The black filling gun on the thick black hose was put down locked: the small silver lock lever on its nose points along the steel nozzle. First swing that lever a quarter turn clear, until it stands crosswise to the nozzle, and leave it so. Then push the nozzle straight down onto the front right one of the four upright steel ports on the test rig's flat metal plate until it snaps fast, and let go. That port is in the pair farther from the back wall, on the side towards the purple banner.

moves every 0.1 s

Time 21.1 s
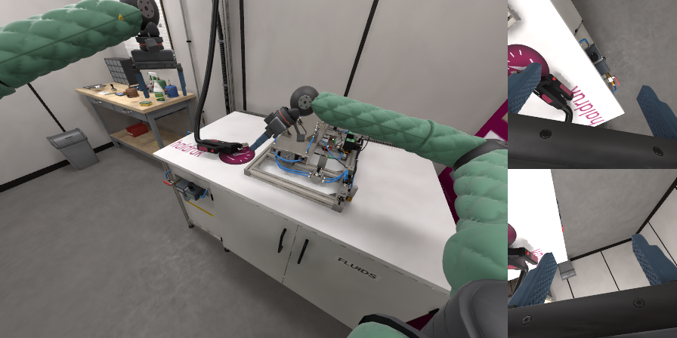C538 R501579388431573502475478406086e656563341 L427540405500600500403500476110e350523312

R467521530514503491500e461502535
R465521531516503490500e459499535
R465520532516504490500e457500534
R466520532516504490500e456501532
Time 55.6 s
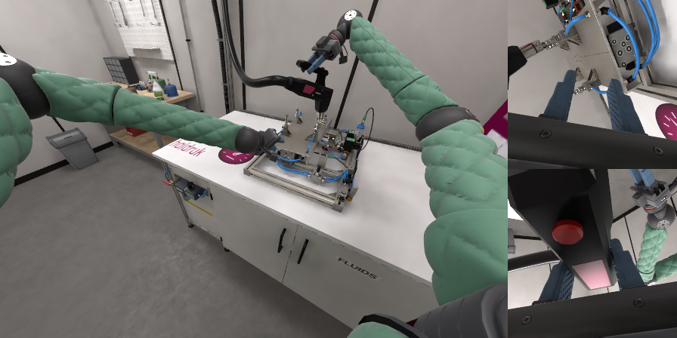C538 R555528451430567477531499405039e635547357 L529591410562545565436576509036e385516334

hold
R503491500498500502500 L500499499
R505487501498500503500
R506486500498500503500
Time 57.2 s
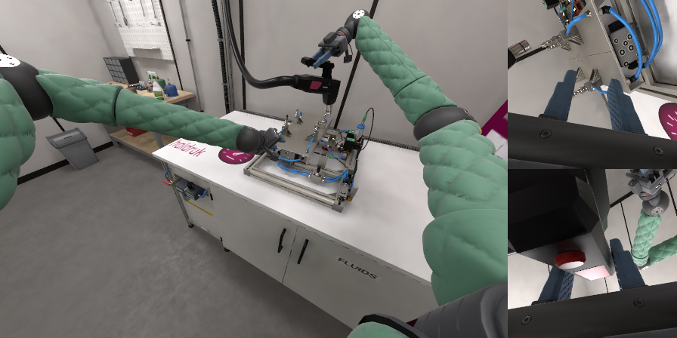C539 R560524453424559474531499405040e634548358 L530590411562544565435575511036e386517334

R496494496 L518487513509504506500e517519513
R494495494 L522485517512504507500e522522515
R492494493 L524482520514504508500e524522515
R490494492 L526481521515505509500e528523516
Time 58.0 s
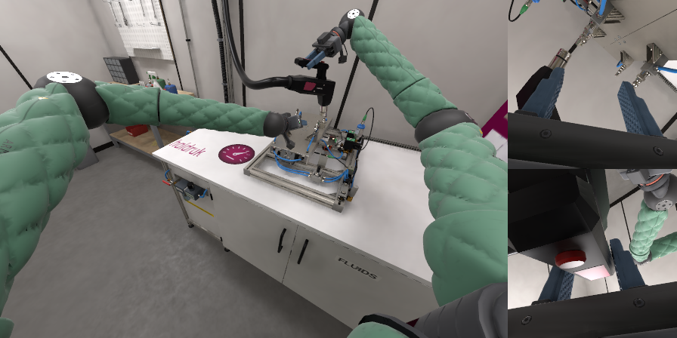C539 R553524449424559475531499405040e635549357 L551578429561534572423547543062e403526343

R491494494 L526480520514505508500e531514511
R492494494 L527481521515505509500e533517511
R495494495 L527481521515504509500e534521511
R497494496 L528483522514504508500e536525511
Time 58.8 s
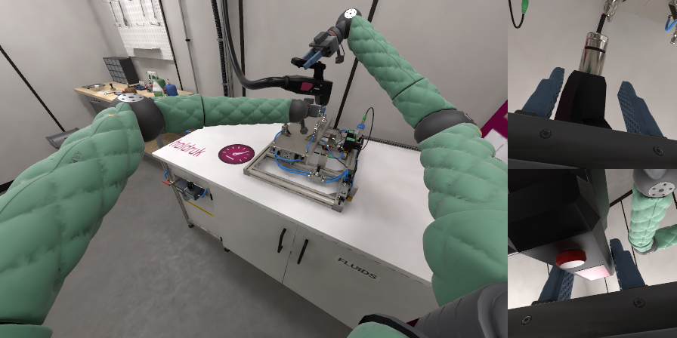C539 R549524447424559474531499405040e634550357 L577567452564521574423509564062e429538350

L518503520502500500500e538523504
L513503514
L506500506
hold
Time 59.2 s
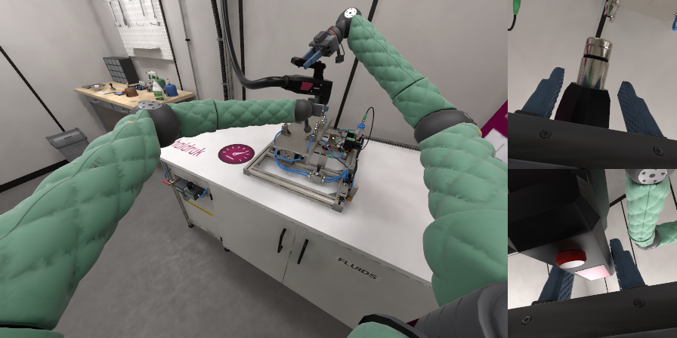C539 R549524447424559474531499405040e634550357 L582568457564520574423508564062e437542350

hold
hold
L499499498
hold
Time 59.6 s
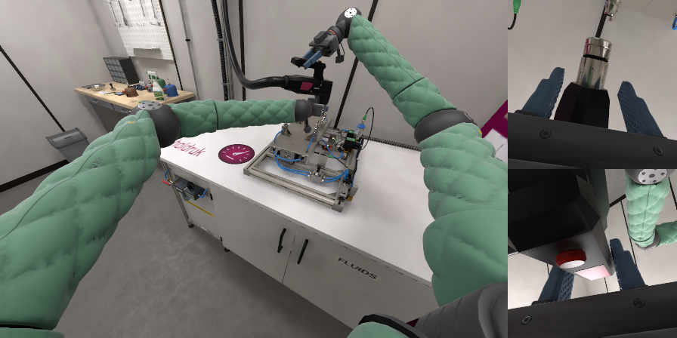C539 R549523447424559474531499405040e634550357 L582568458564520574423508564062e437542351

R501495499 L500500499
R501495499 L500500499
hold
hold
L499498497
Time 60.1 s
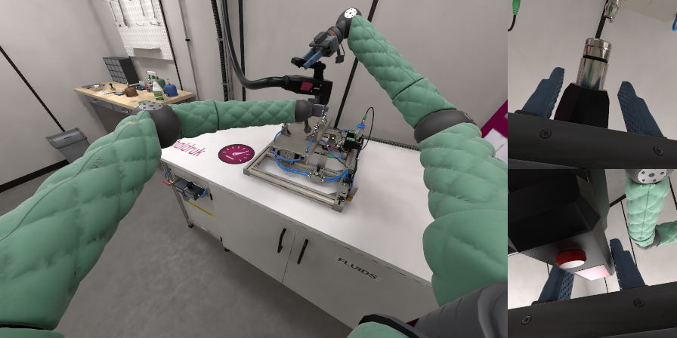C539 R549524447424559474531499405040e634550357 L582569458564520574423508564062e438543351

hold
L502499501
L506501506
L509502510
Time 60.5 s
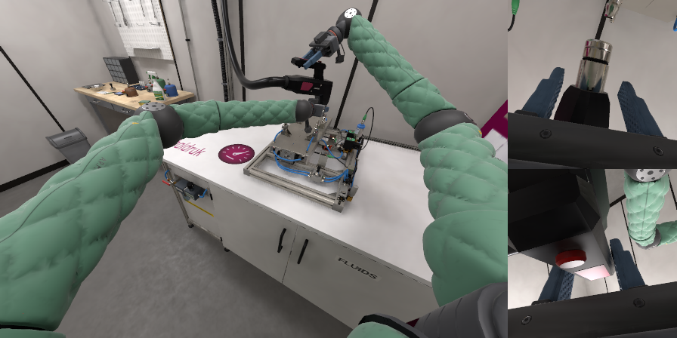C539 R549524447424559474531499405040e634550357 L583569459564520574423508564062e440543351

L510502511e532516501
L511502511e533519500
L510503510e534513499
L506500507e529504498
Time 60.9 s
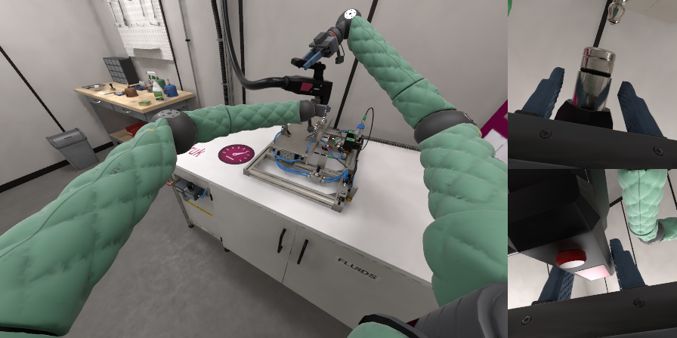C539 R549524447424559474531499405040e634550357 L588571465564521574423508564062e448548351

L502499501
hold
R499494497 L498498497
hold
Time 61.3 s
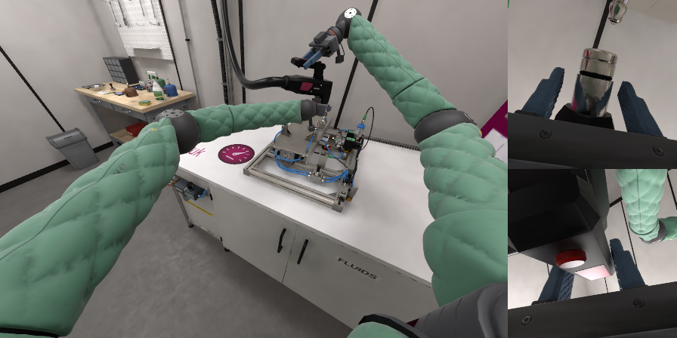C539 R549524447424559474531499405040e634550356 L589571466564520574423508564062e449547350

R500494498 L499499497500500500460
L500500498500500500460
L500500498500500500460
R500495499498500500500 L499500498500500500464
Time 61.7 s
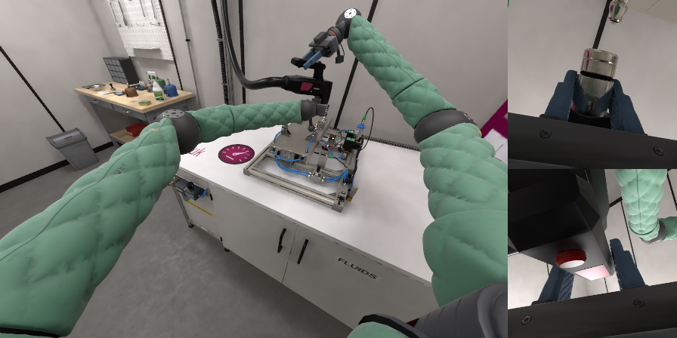C539 R549524447424559474531499405040e634550357 L589571466564520574423508564035e450548351

hold
hold
hold
hold
hold
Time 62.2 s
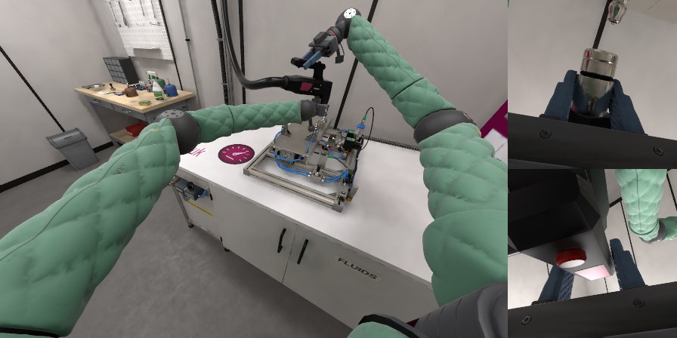C539 R549524447424560474531499405040e634550357 L589571466564520574423509564036e449548350

hold
R501494499
R503494499 L499501497499500501500
R506493500498500500500 L500502497498500503500
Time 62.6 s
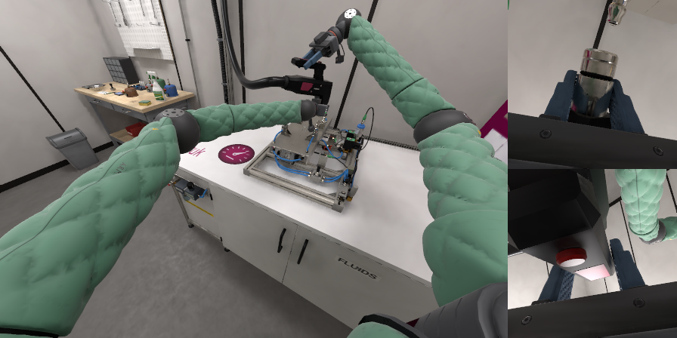C539 R550524447424559474531498405040e634550357 L589572466564521574423508564036e450547350

R508493502 L500504497497500504500
R510492503498501499500 L499505496497500505500
R511492503e490494506 L498507496497499506500
R511491504e490492506 L497507496496499507500
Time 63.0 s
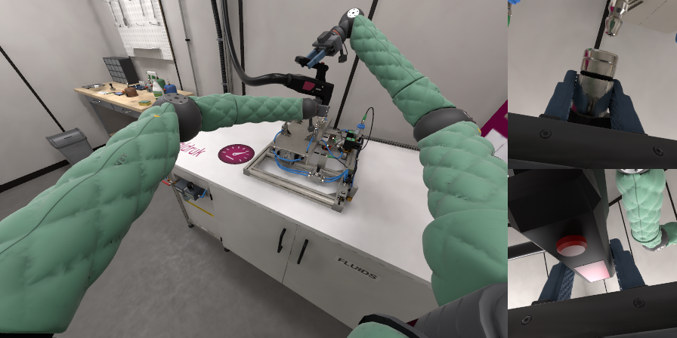C539 R554524449424559473532497405040e633549357 L589575466563529572423505564036e453537349

R512491504498502499500 L497507495496499507500
R511492503 L496506494496499507500
R511493503 L495506494497499507500e532478491
R509492503498502499500 L495503495498499506500e528487493
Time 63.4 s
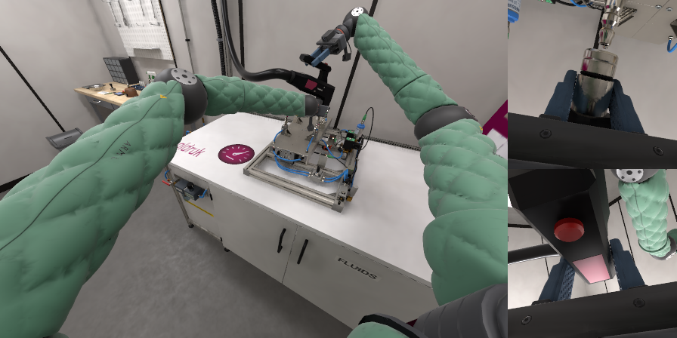C539 R558522451424559472532497405040e633547357 L589577465559539571423502564036e459524346

R506494502 L496502494498499504500e522498496
R503494501 L496501495e518505498
R502495500 Le517507499
L496499495501500501500
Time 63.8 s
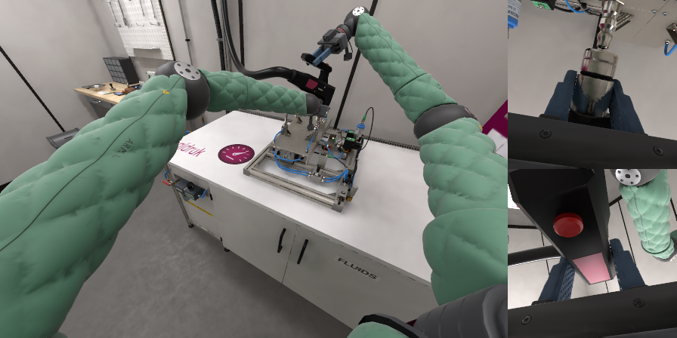C539 R559522452424559472531496405040e632546357 L589578465558541570423501564036e461521345

hold
hold
hold
R501497498 L497502495e512516502
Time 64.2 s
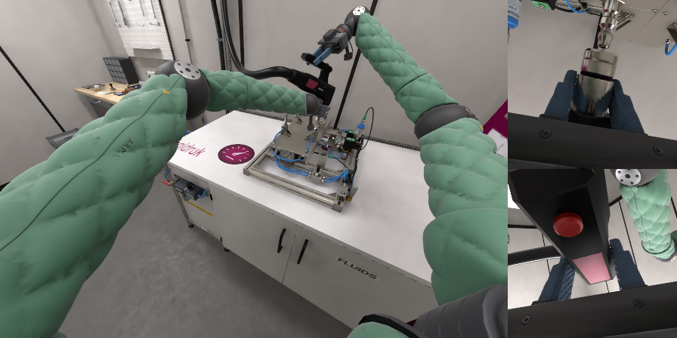C539 R559522452424559473531496405040e632546357 L589578465559541570423501564036e461521345

R501500498 L497505495e510521503
R501503499498501499500 L497507495e509523503
R501503500 L497507495e509523503
R501503500 L497508496e509522502
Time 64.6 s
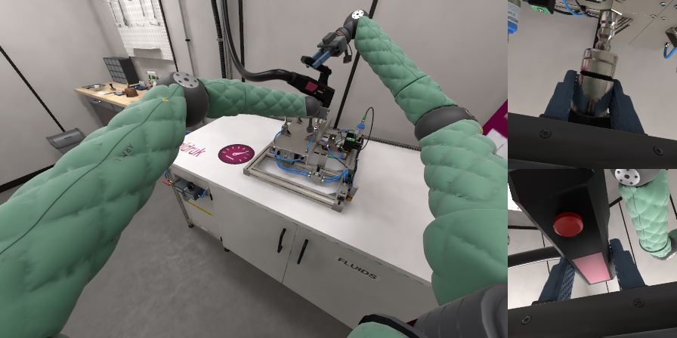C539 R559525452424559473531496405040e633547357 L589580465558541570423501564036e460526347

R501503499 L497507496e509523503
R501503498 L498507495e509524503
R501502498 L498507495e510523502
R501499498 Le513517501
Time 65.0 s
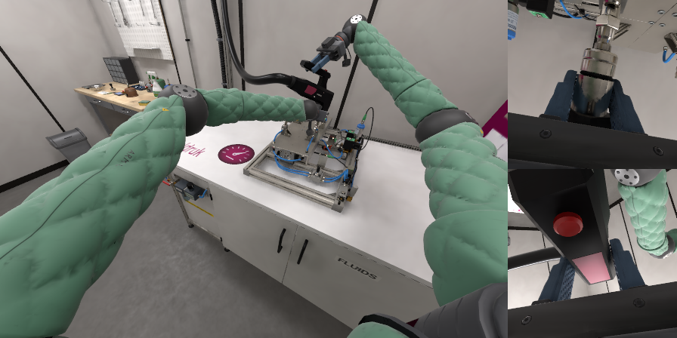C539 R559528452424560473531496405040e634549356 L589584465558541570423500564036e458532348

R501496498
hold
L497499495
L497500495
R501499499 L497504495
R501503499 L497507495
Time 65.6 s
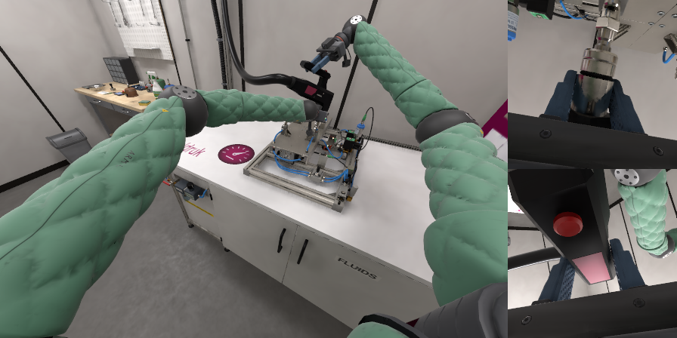C539 R559529452424560473531496405040e634550356 L589584465558541570423500564036e458533348

R501505499 L498509496
R502505499 L498509496
R502504499 L498508496
R501503499 L497507495
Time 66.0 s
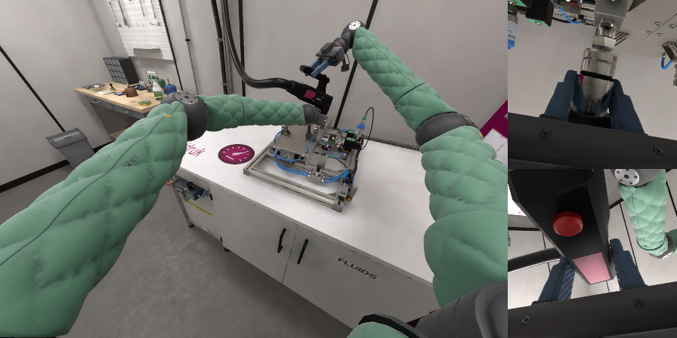C539 R559533452424559473531496405040e635552356 L589588465558541570423500564036e458537349

R500502498 L497505495
R500501498 L497504495
R501502499 L497505495
hold
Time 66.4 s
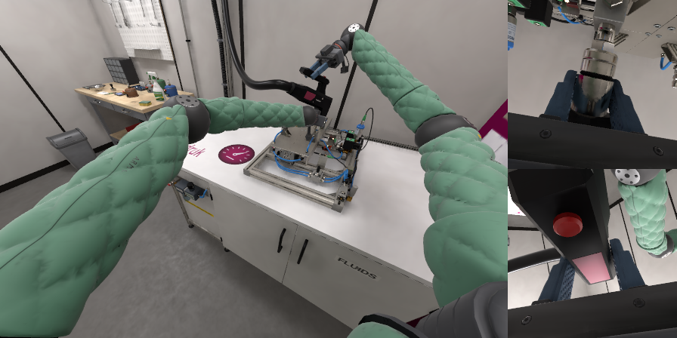C538 R560533453424559473531496405040e635553357 L589589466558541571423500563036e459538350

R501499500 L498503496
R501496500 L498500496
R501493499 L498499495
R501491497 L498497495
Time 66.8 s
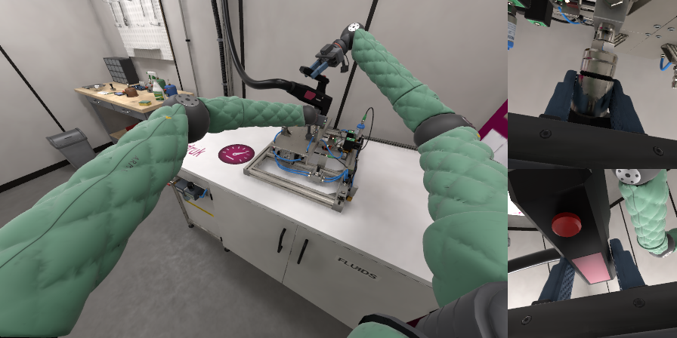C539 R560533453424559472531495405040e635552356 L589589465558541570423501563036e458537349

hold
hold
R500494495500500500540 L497497495500500501534
R500494495500500500540
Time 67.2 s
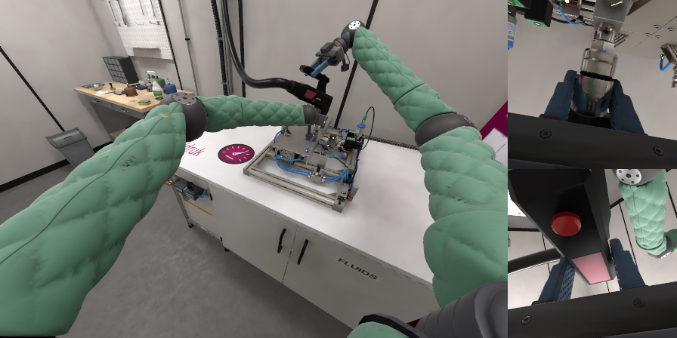C539 R559532451424559473531496405047e635552355 L588589464558541570423501563037e456537348

R499496496500501499540
R498501499500501499521
L499504498
R500503503499500500500
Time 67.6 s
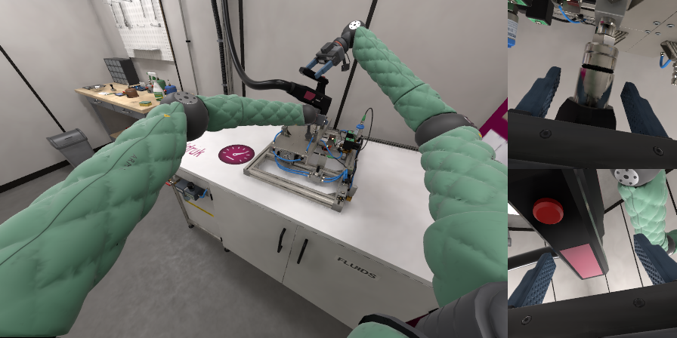C538 R560532453425560473530496405090e635552357 L589588466558541570423500563070e458537350

L500502498500500500500
hold
R498497496
hold
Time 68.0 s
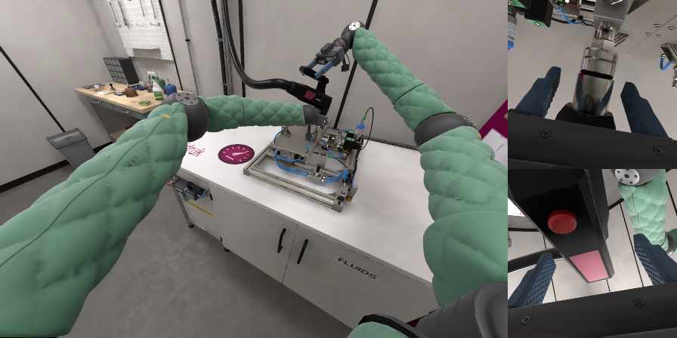C539 R560532452424560473530495405090e635552356 L589588465558541570423500563070e458537349

R500496498 L497498495
R506491501e490493507 L493498491
R514484504 L488496485
R523475505 L481493477
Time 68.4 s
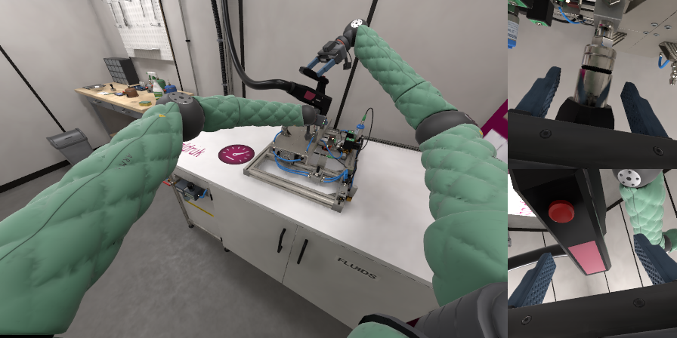C538 R562531453425560473531495405090e634550357 L587588464558541571423500563070e453537350

R530470503500502500500 L478492470
R534469492500506500500 L477490465
R536474480500510500500e524494482 L480491461
R535479471501512500500 L483491458
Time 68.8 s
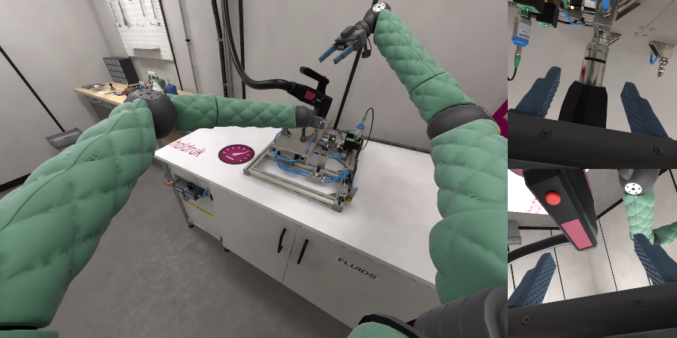C539 R577518451422560479523495403090e641545352 L578584449558541571422500563070e436535350

R531484468501512500500 L485490455
R522490473500510500500 L485491456
R512493483499507500500 L487492462
R505496492499504500500 L488494470
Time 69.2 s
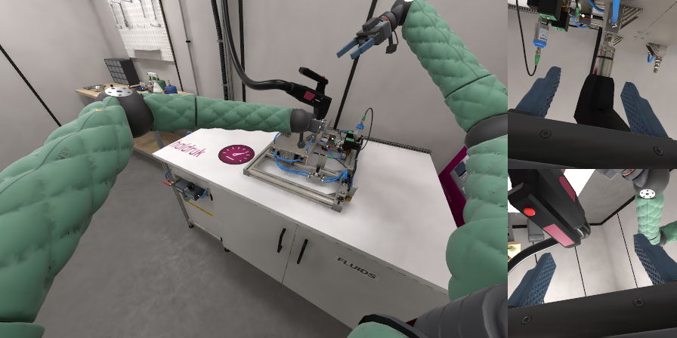C538 R587514442420560491508496400090e654547341 L571580432558541571423500563070e422534350

R500498497500501500500 L492496480500500500500
L497498488
hold
hold
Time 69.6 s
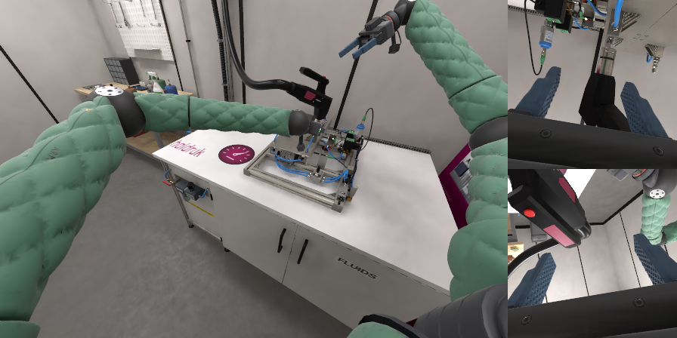C538 R588514441420560492507495400090e656547339 L570580427558541571422500563070e419534349

R499497497
hold
hold
L498497498
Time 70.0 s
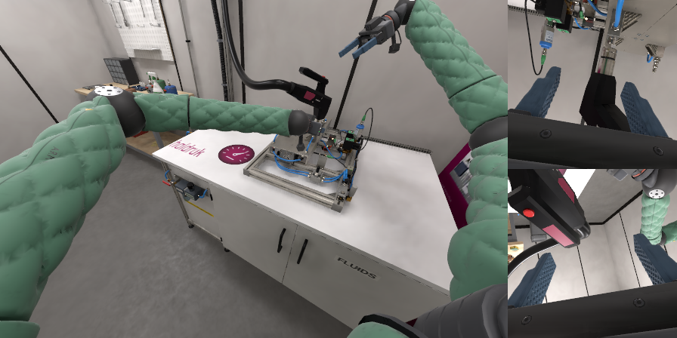C538 R588514441420560492507495400090e655547340 L569580427558541571422500563070e419533349

R497498499 L498497498
hold
L499498499
hold
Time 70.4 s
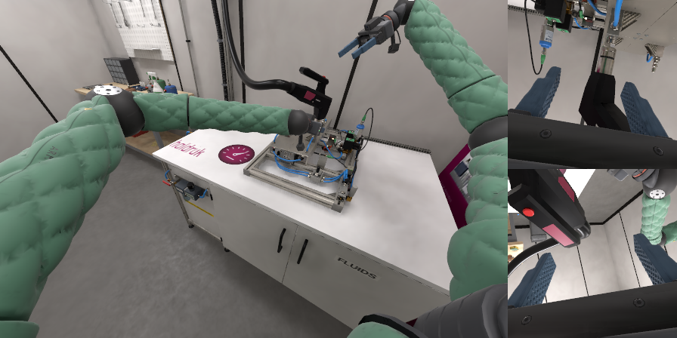C538 R588514441420560492507495400090e655547340 L569579427558541571422500563070e419533349

L499498498
hold
hold
hold
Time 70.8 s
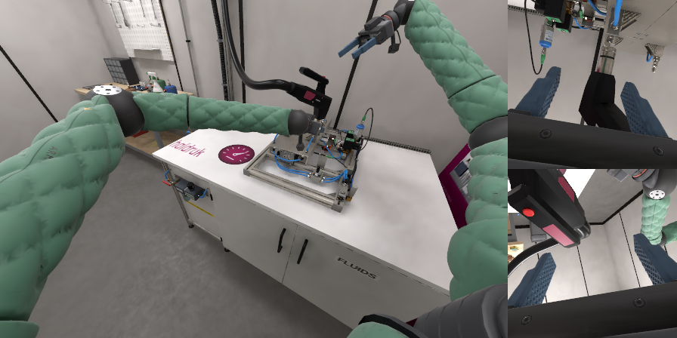C538 R588514441420560492507495400090e655547340 L569579427558541571423500563070e418533349

hold
hold
hold
hold
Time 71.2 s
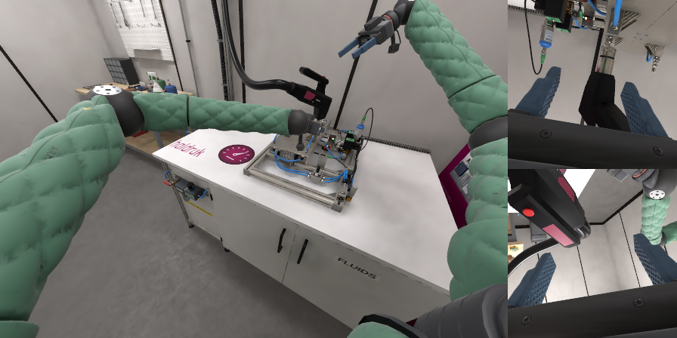C538 R588514441420560492507495400090e655547340 L569579427558541571423500563070e418533349

done
